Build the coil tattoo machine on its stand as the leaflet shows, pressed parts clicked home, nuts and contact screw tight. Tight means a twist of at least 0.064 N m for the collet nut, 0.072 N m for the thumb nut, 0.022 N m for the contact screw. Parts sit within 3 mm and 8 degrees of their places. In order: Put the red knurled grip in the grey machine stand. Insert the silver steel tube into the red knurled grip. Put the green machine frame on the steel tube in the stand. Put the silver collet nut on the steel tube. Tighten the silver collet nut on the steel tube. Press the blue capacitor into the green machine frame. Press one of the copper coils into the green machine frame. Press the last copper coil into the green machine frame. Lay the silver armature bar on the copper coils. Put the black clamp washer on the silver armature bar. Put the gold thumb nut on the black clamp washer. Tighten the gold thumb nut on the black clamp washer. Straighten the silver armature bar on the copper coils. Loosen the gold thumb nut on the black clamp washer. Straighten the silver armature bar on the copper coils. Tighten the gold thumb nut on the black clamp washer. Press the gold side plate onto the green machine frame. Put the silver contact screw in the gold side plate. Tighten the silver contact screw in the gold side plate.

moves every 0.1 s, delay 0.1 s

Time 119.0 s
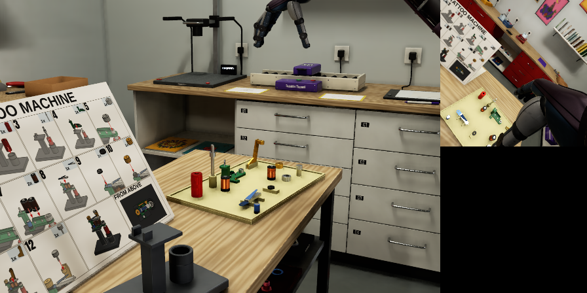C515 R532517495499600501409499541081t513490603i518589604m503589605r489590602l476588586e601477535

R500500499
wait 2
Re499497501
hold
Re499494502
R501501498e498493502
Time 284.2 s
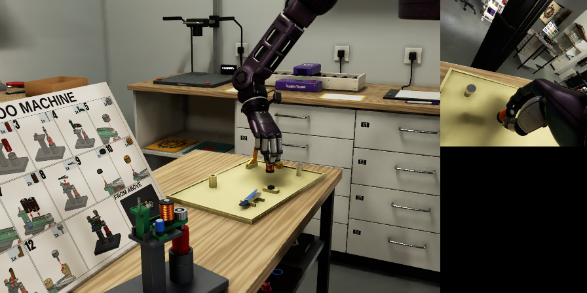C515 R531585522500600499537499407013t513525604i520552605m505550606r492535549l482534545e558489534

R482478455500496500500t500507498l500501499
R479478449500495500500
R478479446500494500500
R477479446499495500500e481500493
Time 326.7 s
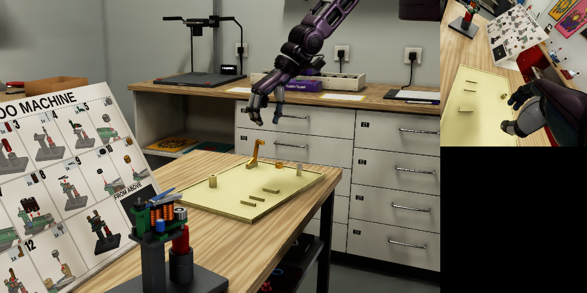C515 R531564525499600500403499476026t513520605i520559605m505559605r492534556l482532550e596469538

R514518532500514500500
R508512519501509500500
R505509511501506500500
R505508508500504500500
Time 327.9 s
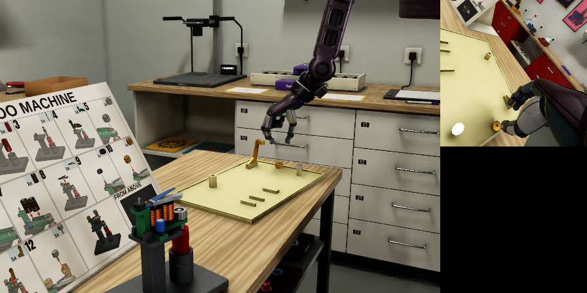C515 R540583545499600500401499510026t513520605i520559605m505559605r492534556l482532550e574473540

R502523505501506500500
R500514502
R500505499
hold
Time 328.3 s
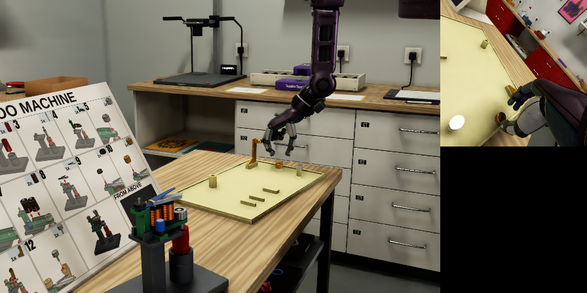C515 R540589547499600501401499515026t513520605i520559605m505559605r492534556l482532550e566479538

R500499498500500500500
hold
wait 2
R500499499
R500500499e502502500
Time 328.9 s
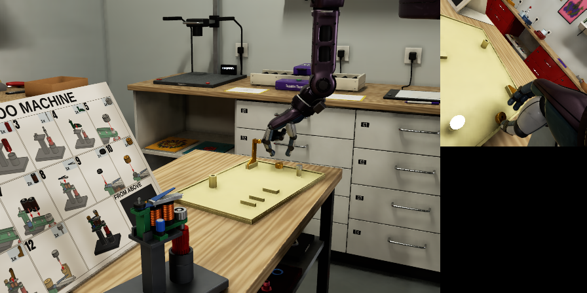C515 R540589547499600501401499515026t513520605i520559605m505559605r492534556l482532550e566479538

R499505500e498506499
R499510500e493512497
R498512499
R499512499
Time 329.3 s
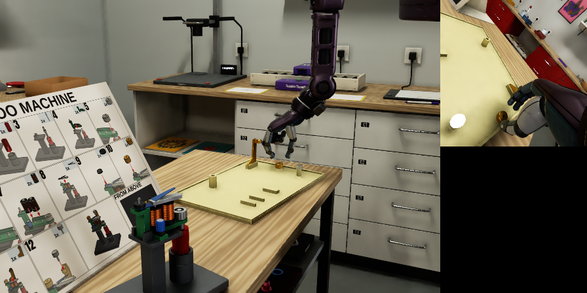C515 R540592547499600501401499515026t513520605i520559605m505559605r492534556l482532550e564483537

R499510499
R500507499
R500504499e501505499
Re502502500
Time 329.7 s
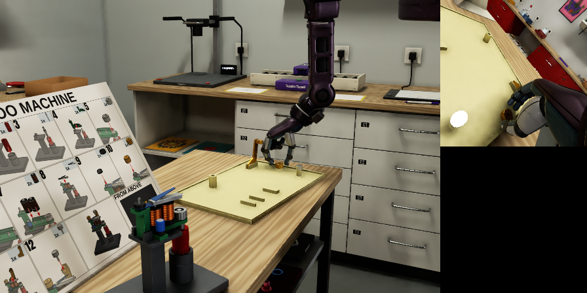C515 R540596547499600500401499516026t513520605i520559605m505559605r492534556l482532550e562486536

hold
Rt500506499i500495500m500496500
Rt500506500
Ri500495500m500496500
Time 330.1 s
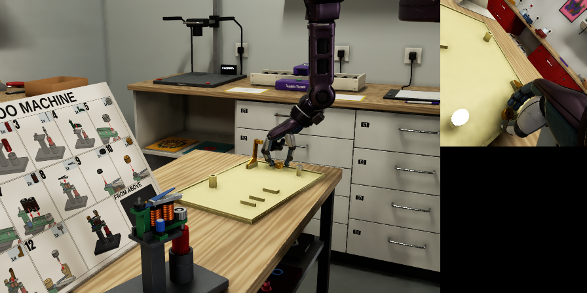C515 R540596547499600501401499516022t513523604i520557605m505557605r492534556l482532550e563486536

Rt500504500i500495500m500496500
Rt500505500i500495500m500496500
Rt500500499i499500500m500496500
R500499499t500502499i499498499m501500500
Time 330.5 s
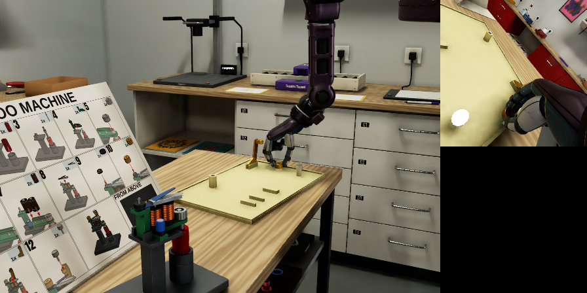C515 R540596547499600501401499515014t513526605i521553606m505553605r492534556l482532550e563486536

R500496499t501507498i499496499m500499499r500500499l501500499
R501493499t501509498m500499499r500500497l501500498
R500490498t500507498
R500489498m500498499l500500498
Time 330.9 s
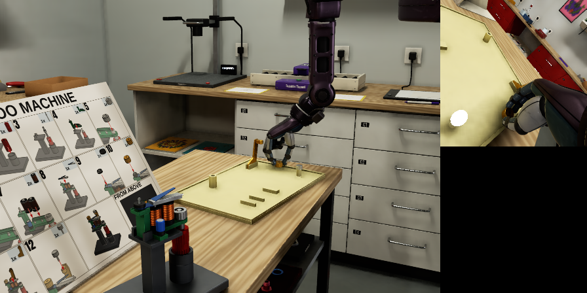C515 R540594547499600501401499516013t513527604i520553606m505553605r492534554l482532549e564484537

Rt500505499m500497499r500500498l500500498
R500497499r500500498
R499499498t501506499r500500498l500501498
Rr500501498
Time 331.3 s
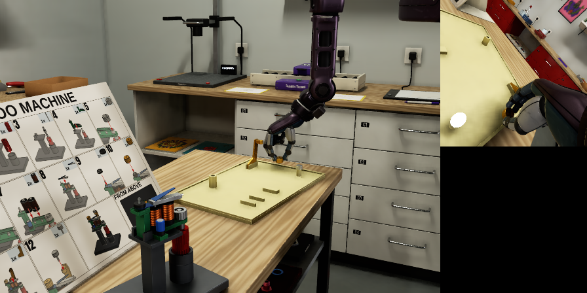C515 R540592547499600501401499516013t512526605i520552606m505552605r492534552l482533547e566482538

Rt501507498
R500491498500498500500l500501499
R500477496500495500500r500501499
R498467493500492500500i499495498
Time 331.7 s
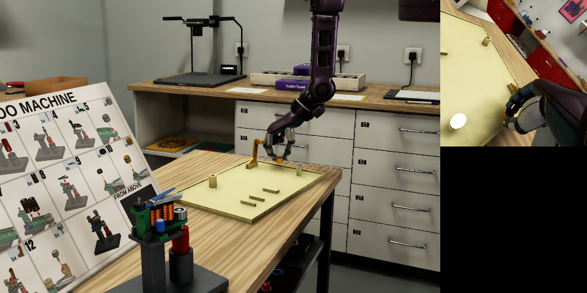C515 R540590547499600501401499514013t512527604i520553606m505553605r492535550l482534545e569478539

R496465489500490500500t501507498l500500499e528471506
R496468487500490500500t501508498m500497499r500500499
R495475487500492500500
R492475482500491500500
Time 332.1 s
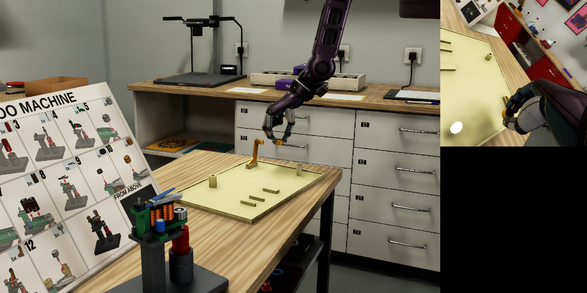C515 R539577543499600501400499501013t512527604i520552605m505552605r492535549l482534544e580468540

R490470474500487500500
R487465466500484500500
R484463460499483500500e509479497
R480465455499482500500e509487497
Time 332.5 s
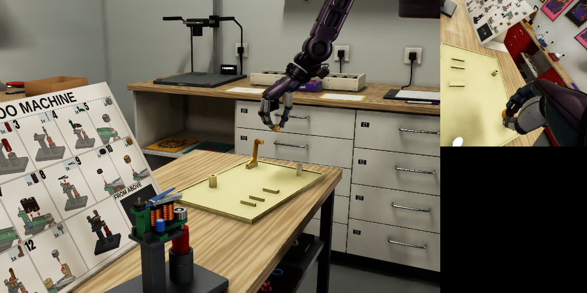C515 R535564533499600501402499482013t512527604i520552605m505552605r492535549l482534544e588460539

R479471451499482500500e515503498
R477473450500483501500e512510500
R479474448499482500500e498509501
R479475448500482500500
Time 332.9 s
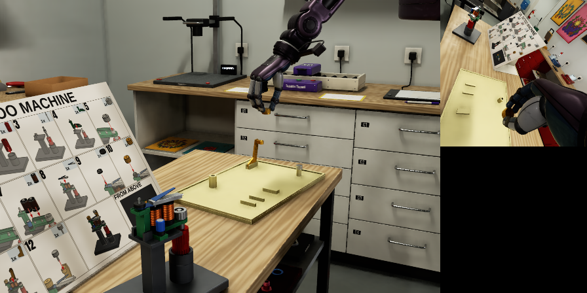C515 R527552515498600501409499459013t512527604i520552605m505552605r492535549l482534544e592462539

R481477448499482500500
R480479449499482500500
R478482449499482500500
R476484448500482500500
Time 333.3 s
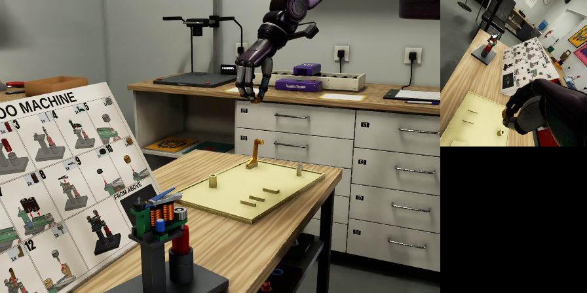C515 R519543495499600500422499437013t512527604i520552605m505552605r492535549l482534544e582465540

R476485445500482500500
R476486445499482500500
R476487447499482501500
R476489449499482501500
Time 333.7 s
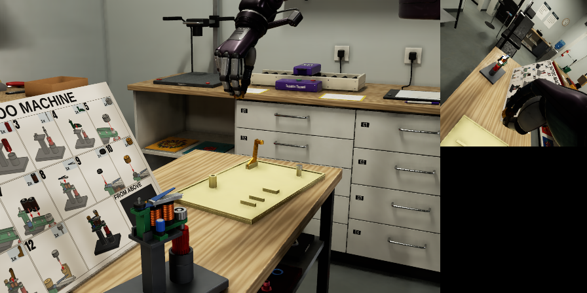C515 R509537474499600499441498419013t512527604i520552605m505552605r492535549l482534544e562472538

R477490448500482501500
R478492447500483500500e443509474
R478493445500482500500e443506469
R478495445500482500500e446505464
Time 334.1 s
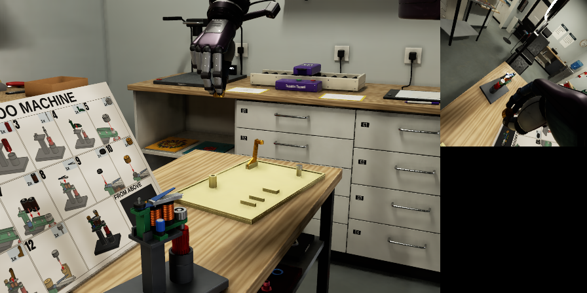C515 R499533453499600499463498407013t512527604i520552605m505552605r492535549l482534544e538476528

R478498444499482501500
R479502446499483501500
R479504446499483501500
R478507447500482501500
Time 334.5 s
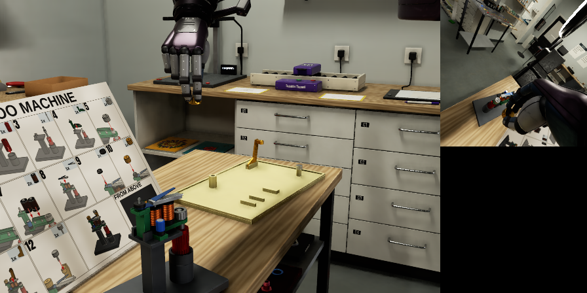C515 R490533431499600498488498401013t512527604i520552605m505552605r492535549l482534544e519479510

R478511448500482501500
R479516450500483500500
R481519454500483500500
R486520463499486501500e487513450
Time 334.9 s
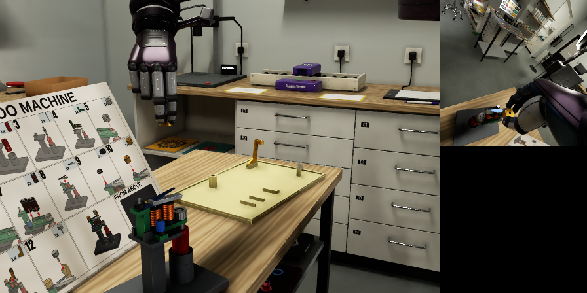C515 R480538411500600498513498401013t512527604i520552605m505552605r492535549l482534544e507486487

R491519473499490501500e493511463
R494520482500492501500
R494523486500492501500
R495524489500493501500
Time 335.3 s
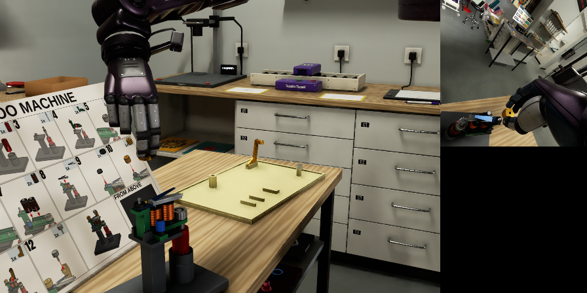C515 R476546400501600497528497404013t512527604i520552605m505552605r492535549l482534544e506491473

R496524491500494501500
R498517494500496501500
hold
hold
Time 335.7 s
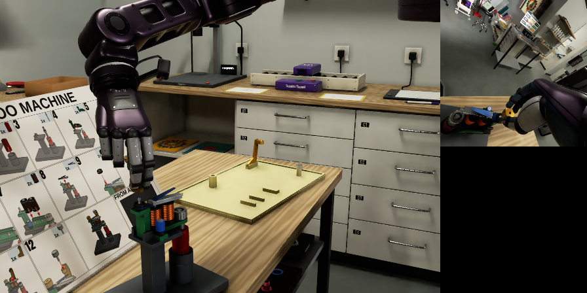C515 R474555397500600497536497407013t512527604i520552605m505552605r492535549l482534544e506495466

hold
hold
R501502500
R502505500
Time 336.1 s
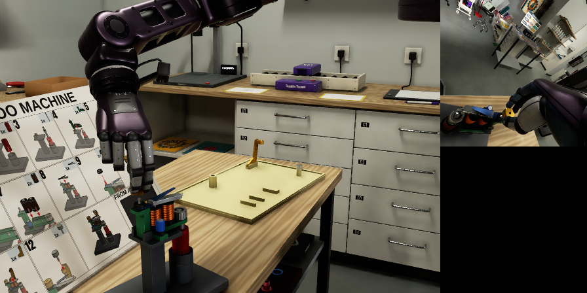C515 R474555398500600497536497407013t512527604i520552605m505552605r492535549l482534544e507495466

R502505500499500500500
R502504499t502507498i500496499m500496498
R502503499
R502503498
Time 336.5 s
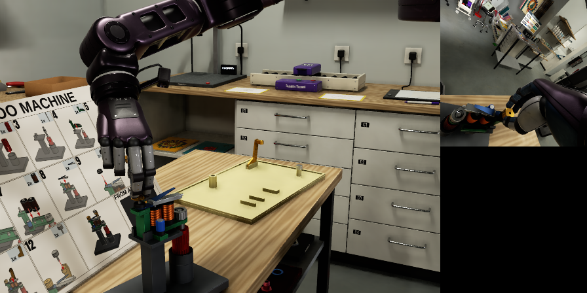C515 R475557398500600496536496407013t513527604i520552605m505552605r492535549l482534544e507497466

R502503499
R502503499
hold
R502501499
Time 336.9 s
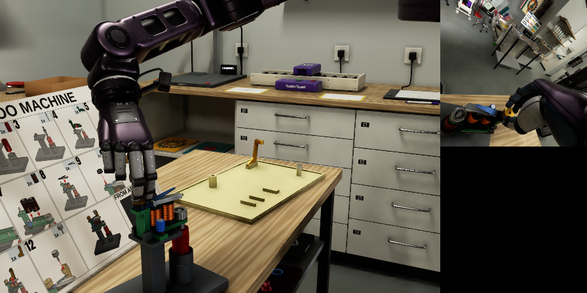C515 R475558398500600496536496407013t514527604i521552605m505552604r492535549l482534544e507497465

Rt500507498i499497499m500498499
Rt500508498
hold
R501501499501510500500t501510497i499496499m500496499r500501499l500501499
R501501500501529500500t501511497e500495526
R501500500501543500500e499489533
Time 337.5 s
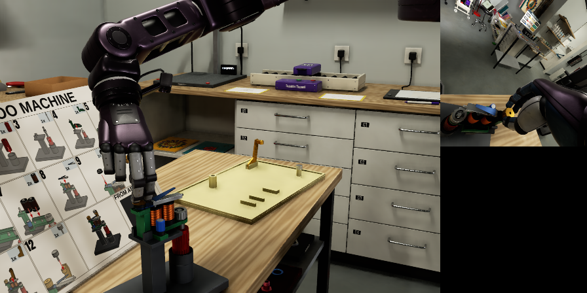C515 R475559398500600497526497404012t513527604i520552605m505552604r492536548l482535544e507497470

R502500500499545499500i499495499r499500499e498485527
R502500500499541499500e499490518
R502500499499538498500e502500512
R502500498499540499500
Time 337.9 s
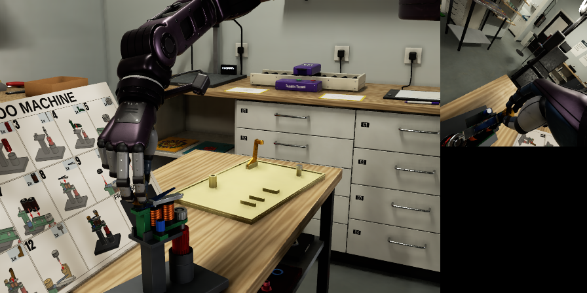C515 R475559398499600498468498405012t513528604i521552606m505553605r491536547l481535543e507493478

R502500498499543499500
R501500498500549500500
R501500498500554499500
R500500498500546500500
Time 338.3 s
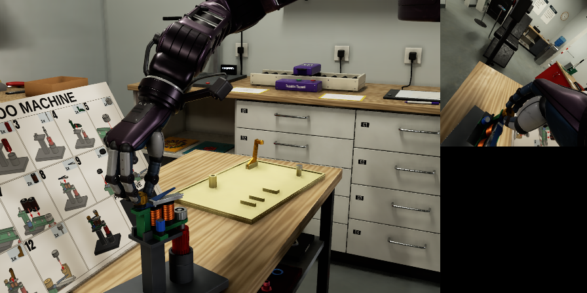C515 R475559397500600498419499442012t512528604i521552606m505553605r491536547l481535543e511504475

R500500498500525501500
R500500498500509501500
hold
R500500499500500500500t503510497m499495498
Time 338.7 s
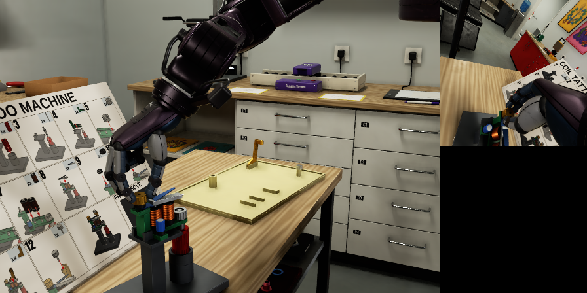C515 R475558397499600497404498471012t512527604i521552606m505553605r491536547l481535543e513507472

hold
Rt502506499i499497499m500497499
R501500498502503500500t500502500i500499500m501499500e498497495
R501500498503502500500t499499500i500501500m501502500
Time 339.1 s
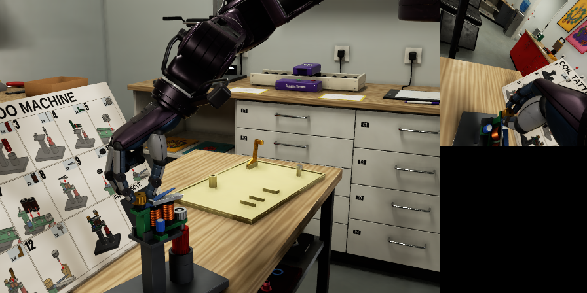C515 R474558397499600497404498471013t513527605i520552606m505552605r491536547l481535543e512506471

R500499498503483500500t499497500i500503500m500504500
R500497499501460500500t500495500i500505500m500506500
R500497501500447500500t500490499i500510500m500510500r500500501l500499503e490472523
R501498501500445499500m500506500r500498505
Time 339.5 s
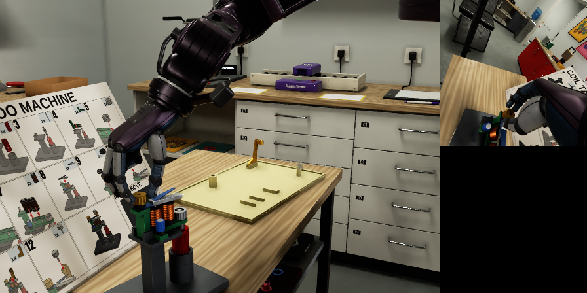C515 R475558397499600501419500441021t512523605i521556606m505557605r491536547l481535543e510500476

R500499500499451499500t500495499r500499504l501498504
R499498499499457500500t501499500i499501499l500500503
R499498499499460500500r500500502
R500498499499459500500l500500501
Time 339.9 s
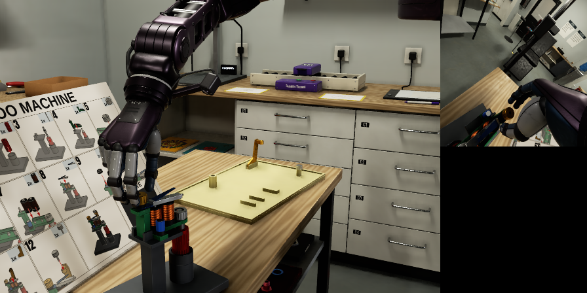C515 R475558397499600501473501404033t512516604i520562605m505562605r491535552l481534548e506492476

R501499499499456500500l501500501
R501502499500452500500r500500502
R502505498500448500500t500502500m500498500r500499503l501499502
R503504497499461500500t500511500i500490500m500489500
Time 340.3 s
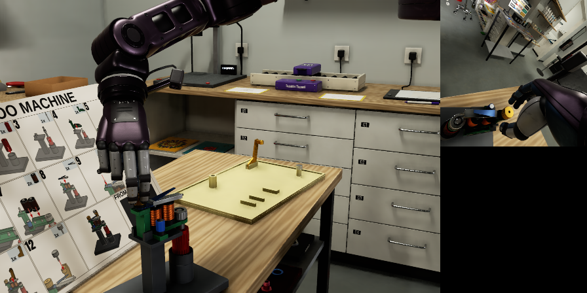C515 R474559398500600500535500406033t513517604i520562605m505562605r491534554l482534549e507496461

R503501498499481500500
Rt500504500i500491500m500495500
Rt500498500m500497500
Rt501505499i500499500m500498499r500500499l500500499
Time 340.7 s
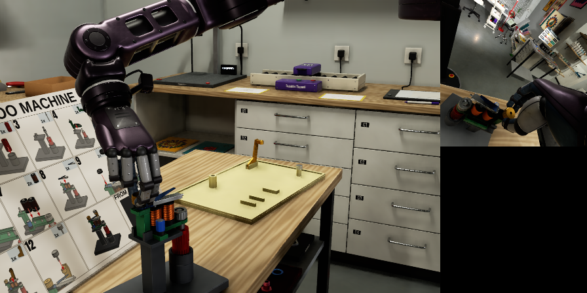C515 R475559398500600498558498419017t513524605i520553605m505553605r491533556l482533550e507496455

Rt501514496i499496498m499493497r500500498l500500498
Rt502518494i499494497m499492496r500500497l501500498
R501499499501501500500t501514495i499495498l501500498
R501500499501514500500t501514495i499494498m500491497r500500498l501500498
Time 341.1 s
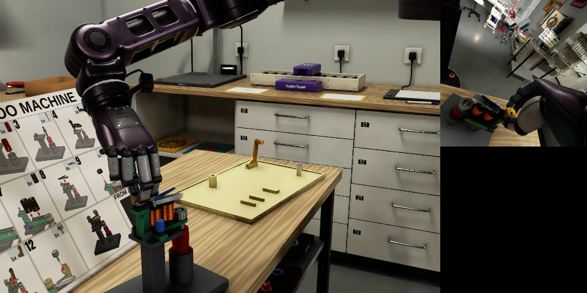C515 R475559398500600499558499418012t513527604i519552604m505552605r491533553l482533548e507496455

R500500499501532501500t500513496r500500498l501500498e498500540
R501500500500545501500r500500498l500500498e498497550
R501500501499549500500t500515495i499493498r500500498l500500498e499491544
R501500500499547500500t500518494i499492498m500490496r500500498l500500498e498486532
